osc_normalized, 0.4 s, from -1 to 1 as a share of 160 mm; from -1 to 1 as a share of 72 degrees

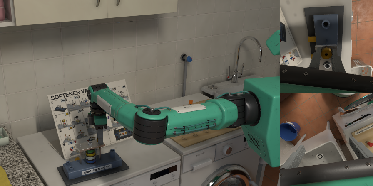R 460 -332 216, 0 0 -100, 0 100 0, 110. L 274 724 145, 1 0 -100, -100 0 -1, 24. Base. Camera -1030 911 869, 90 -25 -37, -26 -97 2

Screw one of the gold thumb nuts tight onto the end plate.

[0.000, 0.000, 0.000, 0.000, 0.000, 0.000, -1.00, 0.004, -0.005, 0.000, 0.004, -0.003, -0.661, 0.79, 0.000, 0.000, 0.000]
